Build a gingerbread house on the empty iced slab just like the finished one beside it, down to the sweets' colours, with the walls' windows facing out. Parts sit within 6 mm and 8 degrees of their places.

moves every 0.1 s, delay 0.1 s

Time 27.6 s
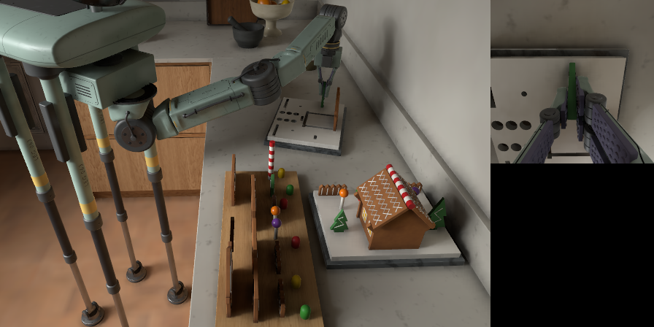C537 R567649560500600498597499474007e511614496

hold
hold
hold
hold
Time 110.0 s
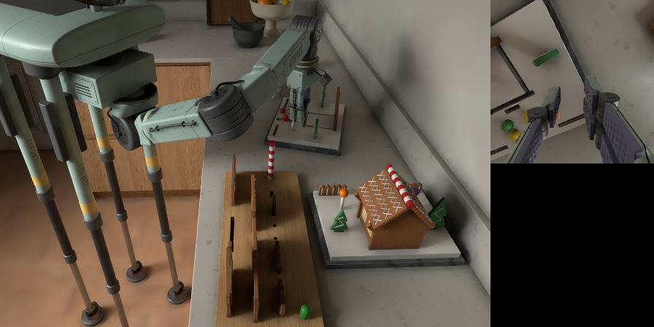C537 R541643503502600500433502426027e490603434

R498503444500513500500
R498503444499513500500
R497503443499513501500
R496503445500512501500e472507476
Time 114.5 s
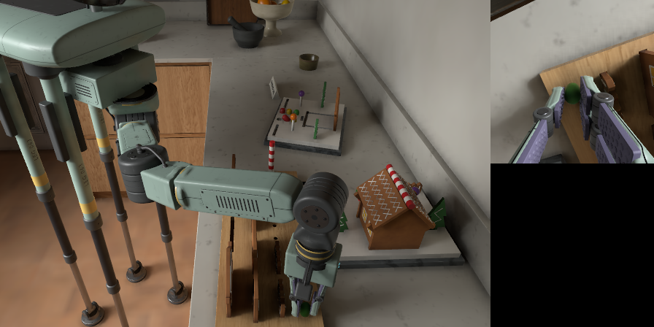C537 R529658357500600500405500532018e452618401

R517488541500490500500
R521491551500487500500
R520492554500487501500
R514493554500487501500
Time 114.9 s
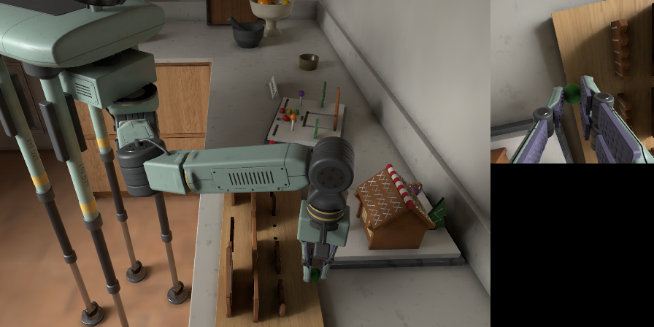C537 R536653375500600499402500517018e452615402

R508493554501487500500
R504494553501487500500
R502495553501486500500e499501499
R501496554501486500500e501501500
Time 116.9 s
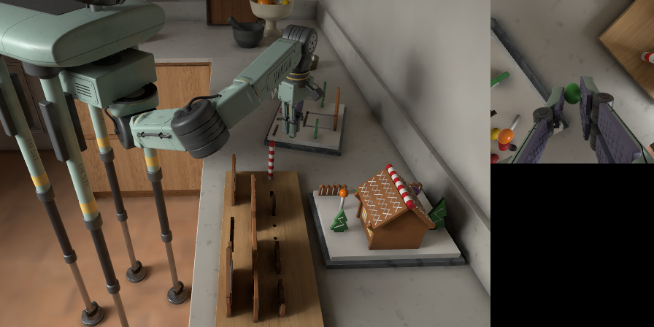C537 R533643490500600499430500428018e478604420

R496498555501486500500
R497499554501487500500
R497500555500487500500
R497505553500487500500
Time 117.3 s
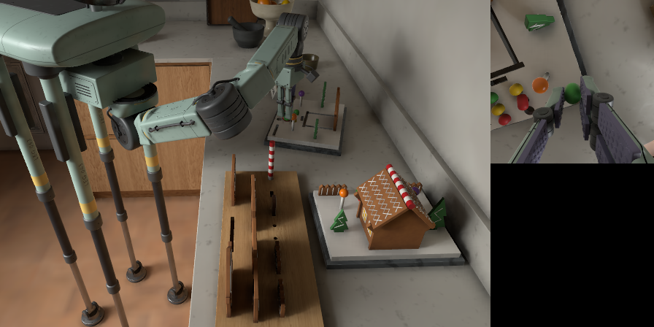C537 R531642513500600500446500416018e489602433

R496510552501487500500
R496519545501488500500
R497526535501490500500e519514523
R498528521501493500500
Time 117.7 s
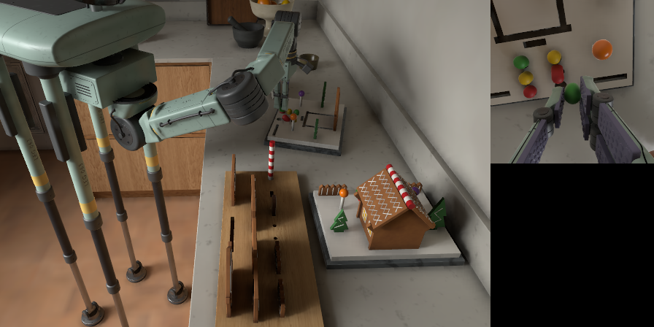C537 R529648533500600499462499408018e499602448

R500523508
R500513501500499499500
hold
R502502499500500500500
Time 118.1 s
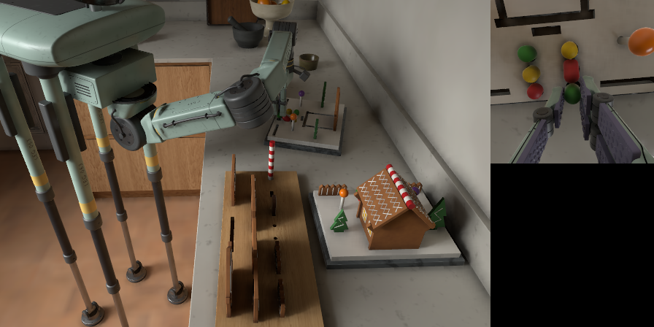C537 R528655537500600499466500406018e502606452

hold
hold
hold
hold
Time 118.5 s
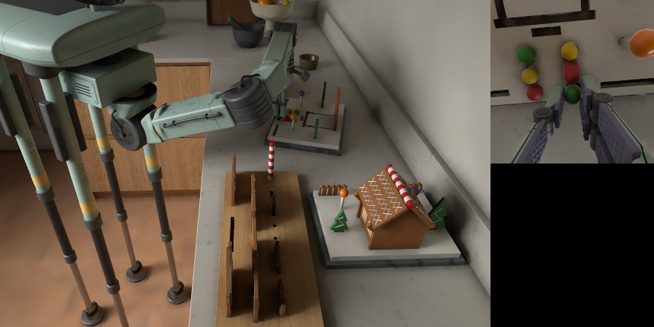C537 R529655537500600500466500406018e503606452

hold
R500502499501500497500
R499503498502500495500
R499504498
R500504499
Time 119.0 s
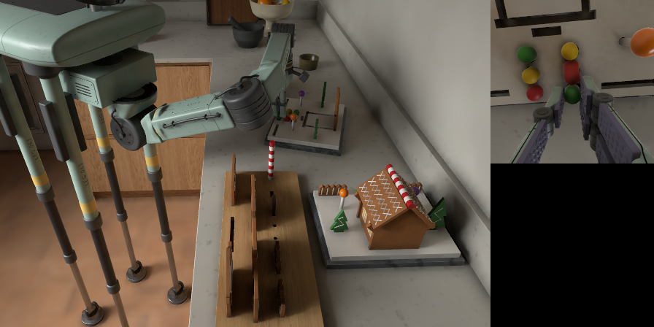C537 R528656537503600501467502406018e502606450

R500505500
R500505500
R500504499500500499500
R500504500
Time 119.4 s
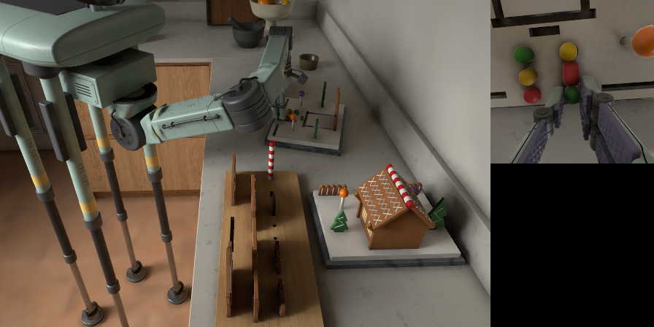C537 R528658537504600502466503406018e502607449

R500504500
R500505500
hold
hold
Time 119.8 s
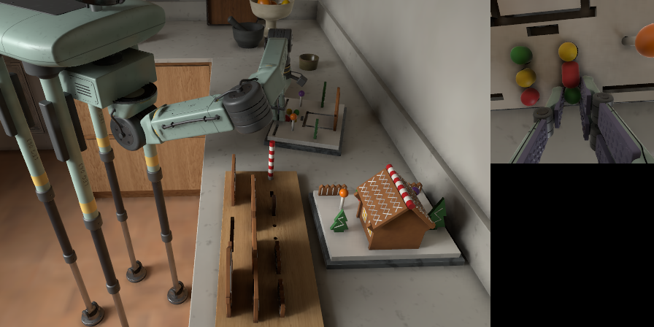C537 R528660537505600502466503406018e502608449

hold
hold
R501501500500500500509
hold
hold
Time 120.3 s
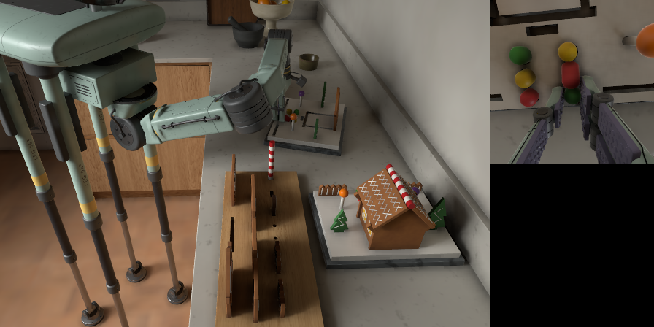C537 R528660536505600502466503406019e502608449

hold
hold
hold
R499489498500501500500
R499478493500502500500
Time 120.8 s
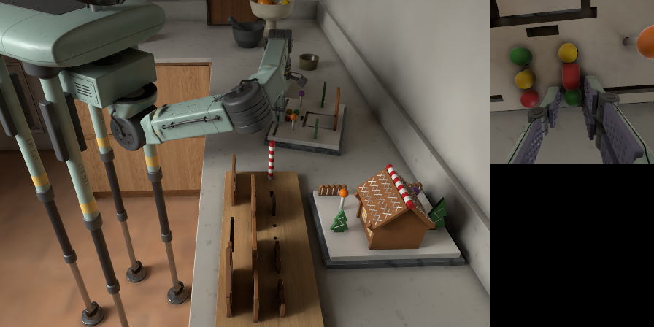C537 R528660537505600502466503406026e502608449

R498472478500507500500
R496474462500511501500
R495476451500515501500e474493464
R495479448500515501500
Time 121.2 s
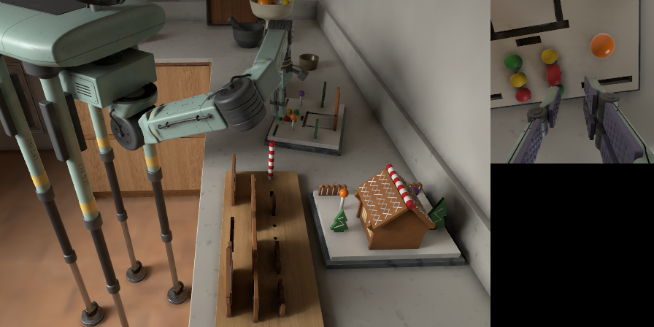C537 R527650528505600501458503409027e496603442

R495481447500516501500
R495481447500516501500
R493480446500516501500
R493480446499516501500e465498472
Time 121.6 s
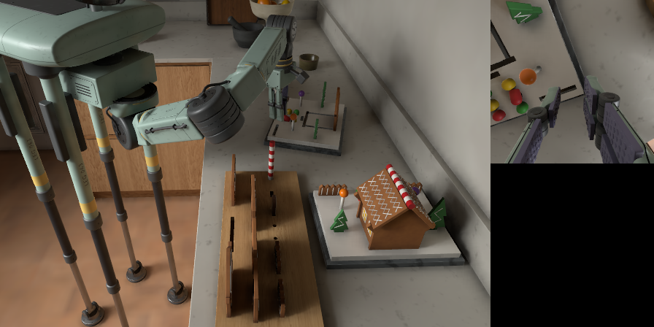C537 R526641506504600501438504421027e483601427

R493480445499516501500
R494481446500516502500
R494481447500516502500
R494481449499516501500
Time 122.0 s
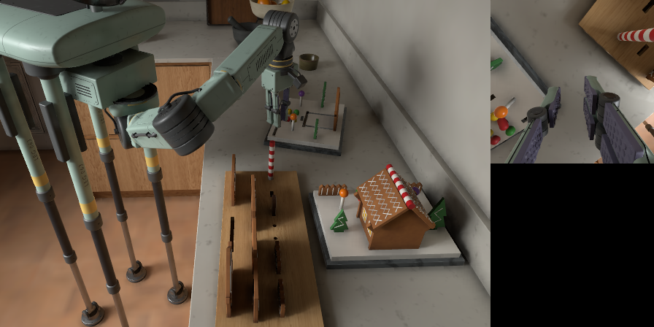C537 R523633483503600501422503438027e468600415

R494481448499516501500e470498486
R494482447500516501500e471500487
R494488447500515501500e473502489
R494493447499515501500e473503490
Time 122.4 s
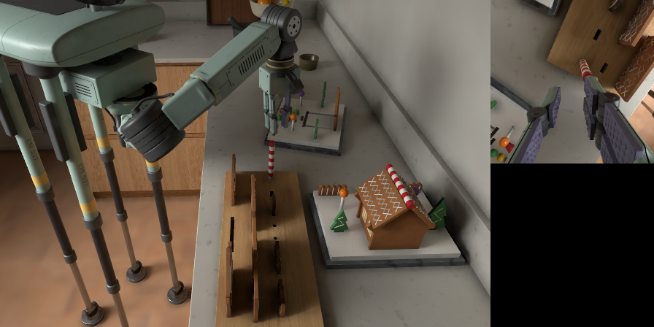C537 R521625461502600501410502457027e455600409

R495500447499516501500e475506490
R495510447500516501500
R496525453500516501500
R498537462499515501500e475510491
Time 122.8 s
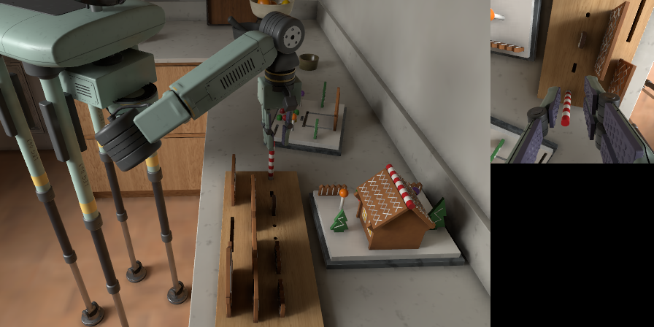C537 R518625439501600500402501479027e444603404

R499545476499513500500e478505494
R500546486499510500500e483508494
R499538495500506500500
R499526499
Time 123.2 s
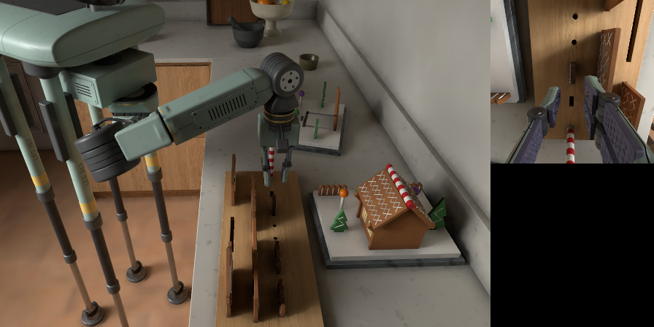C537 R518642428500600500400500498027e435607401

R500513501
R500504500
hold
hold
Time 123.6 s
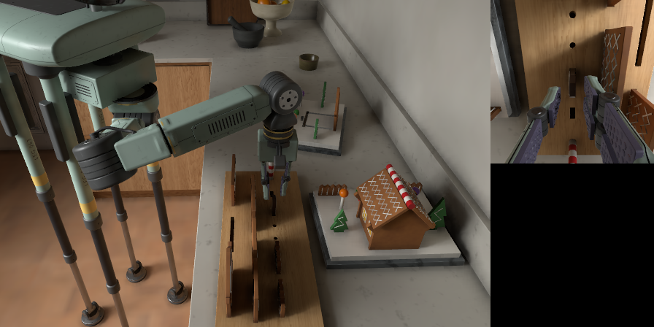C537 R518649427500600500400500500027e434610400

R500509501500500500494
R500517501
R499520501
R499515500
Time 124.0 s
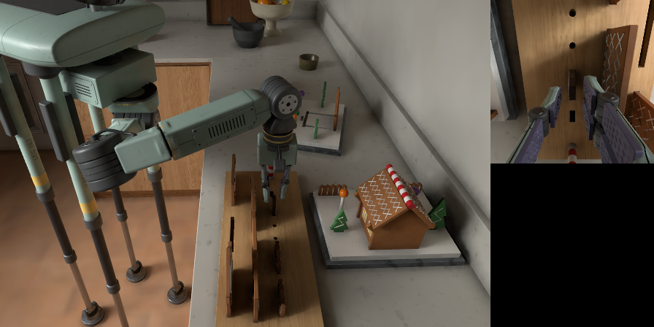C537 R518653427500600500400500500022e434611399

R499510500
R500506500
R500504500
hold
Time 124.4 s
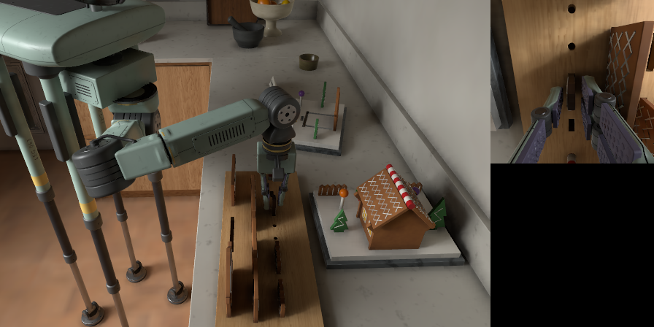C537 R517657427500600500400500500021e433613398

hold
hold
R500500499500500500487
hold
hold
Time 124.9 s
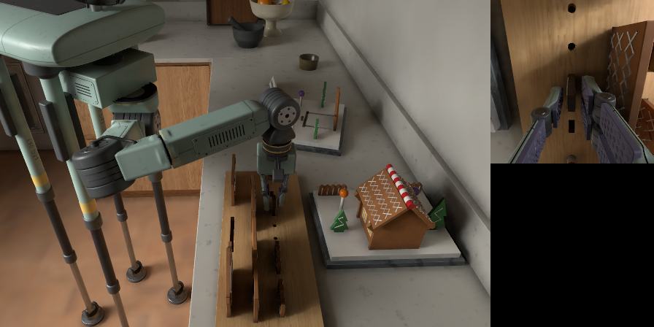C537 R517658427500600500400500500020e433613398

hold
hold
hold
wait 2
R500489500500499500500
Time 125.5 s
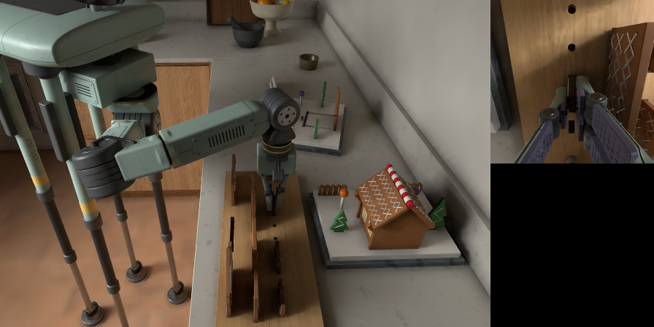C537 R517658427500600500400500500008e433613398

R502479502500497500500
R514475512500488500500
R527478522500478500500
R533484530500471500500
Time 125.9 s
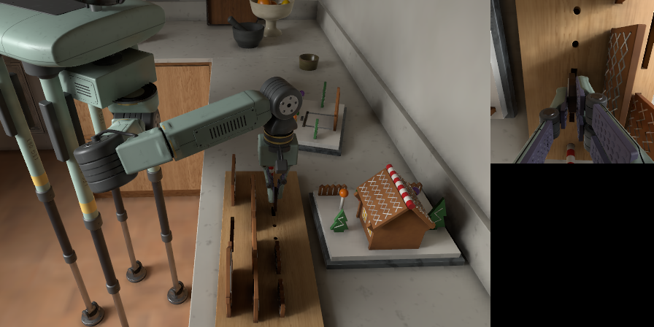C537 R519651429500600500400500492008e436610399

R532489535500468500500e546501511
R526490540499466500500e542502512
R520489545500466499500
R515489548500466499500
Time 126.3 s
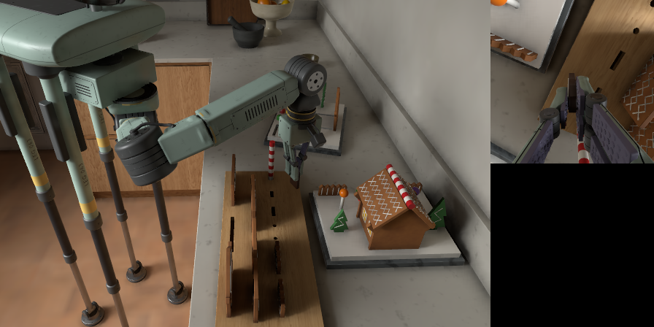C537 R532645443500600500414500449008e455610404

R512490549500466500500
R510492549500466500500
R510492549500466500500
R509492549500467500500
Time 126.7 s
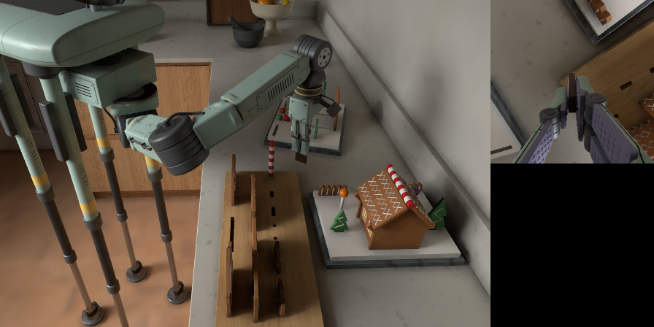C537 R537641464500600500449499414008e470608412

R509491549501467500500
R508491549501467500500e533502527
R507491550500466500500e528494530
R507491551500466500500e523486533
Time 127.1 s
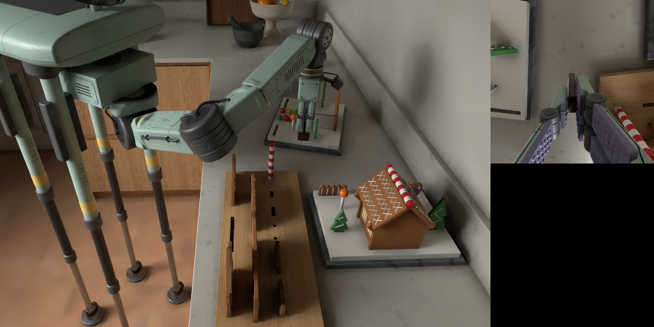C537 R541637484500600500495500400008e483608423

R506490549500467499500
R506491549501466499500
R507494550501465500500
R507499549500467500500
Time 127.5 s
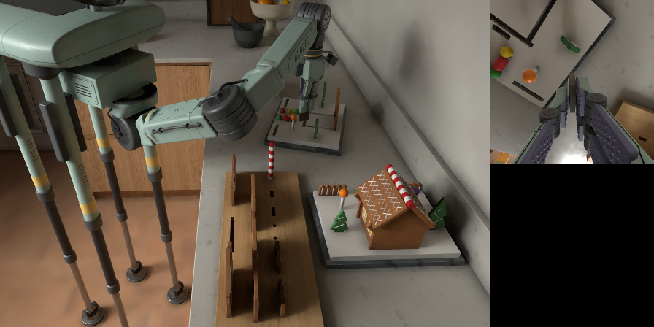C537 R543633506500600499544499410008e494604438

R506502551500466500500
R506509549500466500500
R506518545501467500500
R505529536501470499500
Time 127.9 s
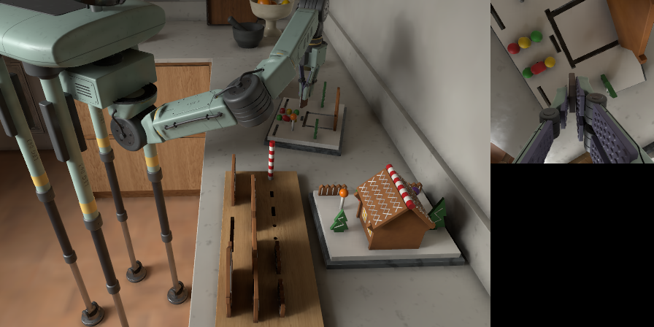C537 R546634526499600499581500441008e503606454

R503534524501475499500e509515510
R502532512500484499500e503506501
R501524503500493500500e500503496
R500513500
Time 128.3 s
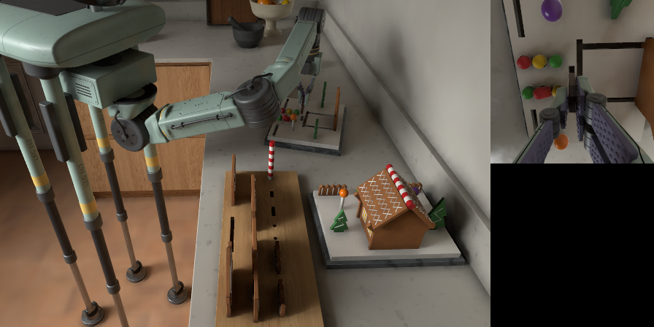C537 R547647538500600499596500473008e508611461

R500505499501500500500
hold
hold
hold
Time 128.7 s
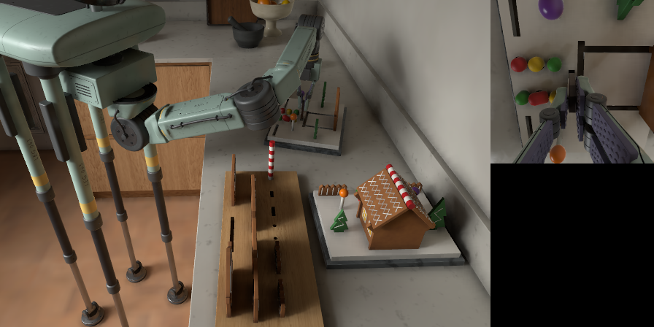C537 R547650538500600500597500475008e508612460

R500502501
R500504501
R500504501
R500504500
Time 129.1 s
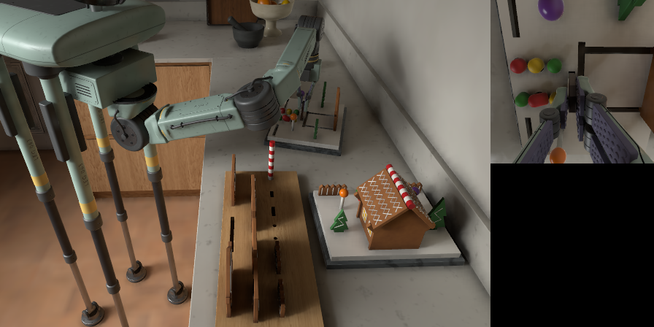C537 R547651538500600500597500475008e508612460

R500504499
R500504499
R500504500
R500505500
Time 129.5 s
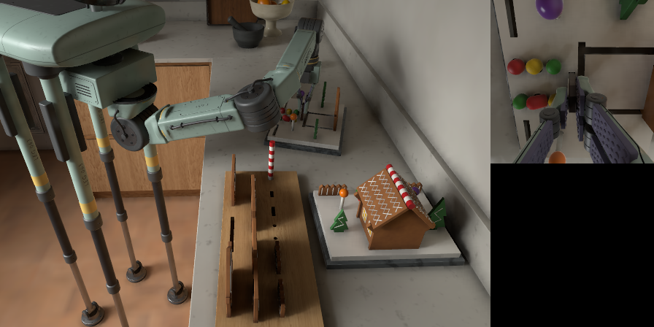C537 R547653538500600500597500475008e508613459

R500505500
R500505500
hold
hold
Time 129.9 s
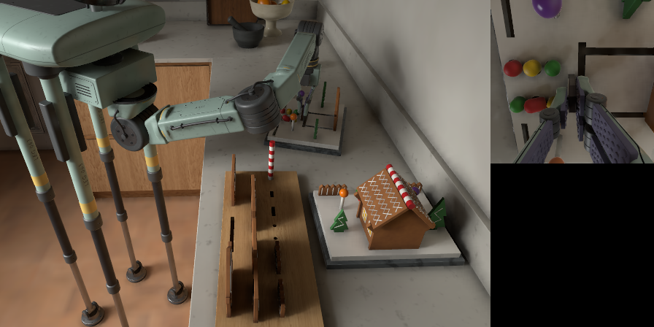C537 R547655538500600500597500475008e508614459

R500501500500500500513
hold
hold
hold
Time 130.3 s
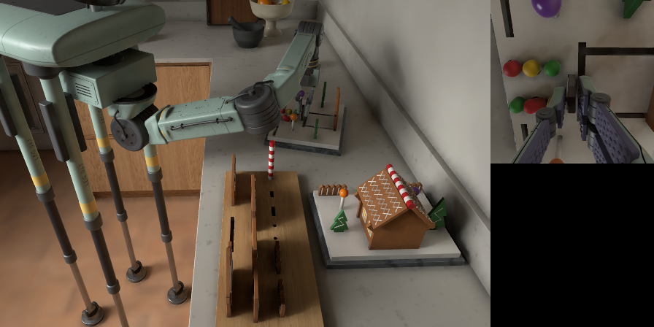C537 R547655538500600500597500475017e508614459

hold
hold
R500488500
R499475498500501500500
R496462491500505500500
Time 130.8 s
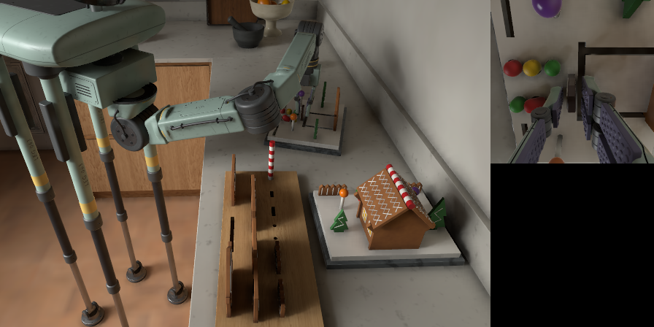C537 R547654538500600500597500475021e508613459

R494458482499511500500
R491464468500519500500
R488474457500526500500
R486482449500530500500
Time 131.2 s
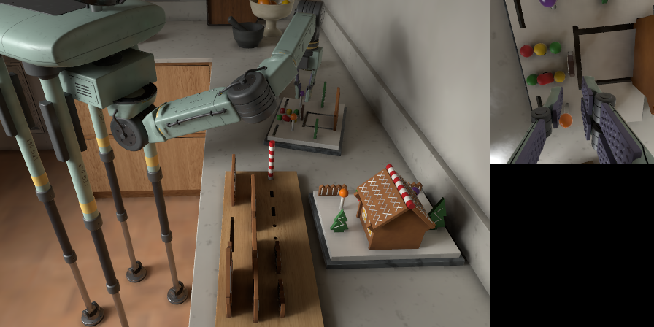C537 R545638531500600500592499460021e503605455

R485486447500530500500
R485491446500529501500
R483493444500530501500
R482495444500530501500
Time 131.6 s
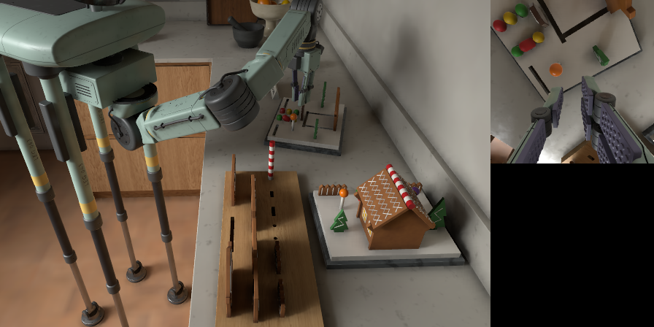C537 R539631509501600500567499426021e491600438

R482497444499530501500
R483498444499530501500e461499466
R484499444500530501500
R485499444500530501500
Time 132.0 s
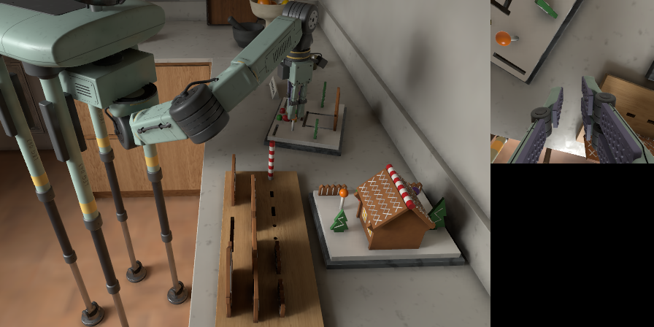C537 R532630486501600500530500405021e475598422

R485499444500530501500
R485498446499529500500
R484498444499530500500
R484498444500530500500
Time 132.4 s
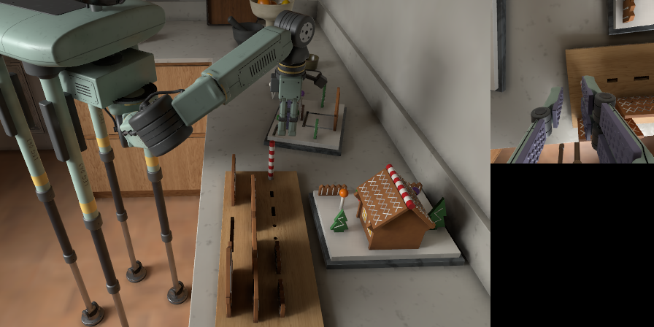C537 R526629462500600500487500401021e458598411

R484497444500529501500
R484497444500529501500
R484497445499530500500
R484498446499530500500
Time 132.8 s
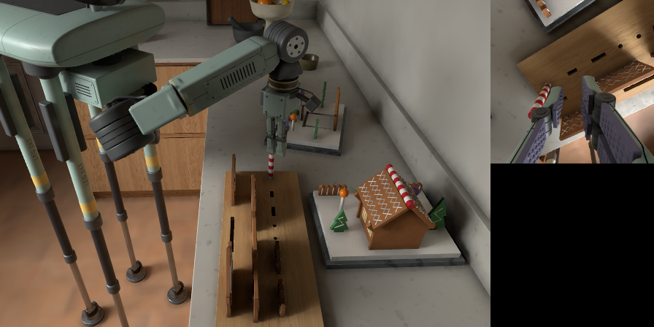C537 R519628439500600501447501415021e441597406

R484499445499529500500e473501497
R484500446500529500500
R483501447500529500500
R483505446499529501500
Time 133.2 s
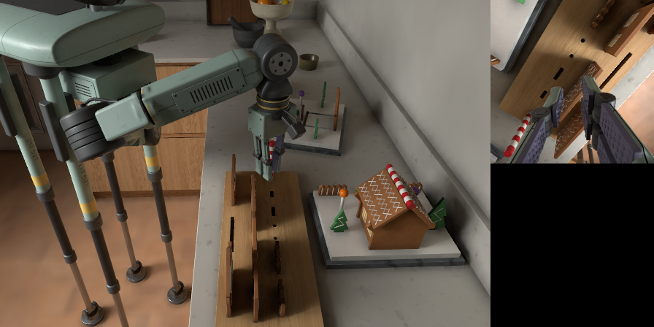C537 R513627416501600501416501445021e429597405

R484511446499529500500
R488520454499527500500
R491527463500524500500
R495528477499516500500
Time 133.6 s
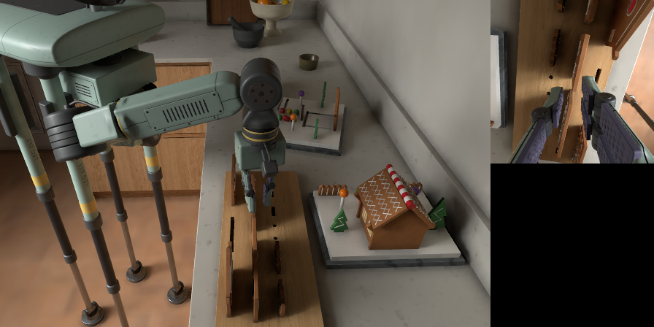C537 R507632394500600500401500484021e421598404

R498524491499507500500
R500515499
R500506500500501500500
hold
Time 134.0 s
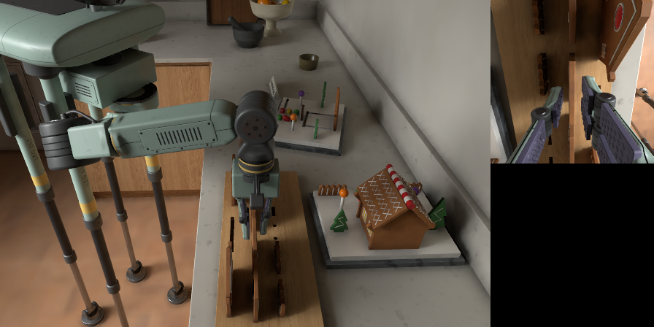C537 R505642388500600500400500499021e419602402

hold
R501509502500499500500
R501519503
R500522501
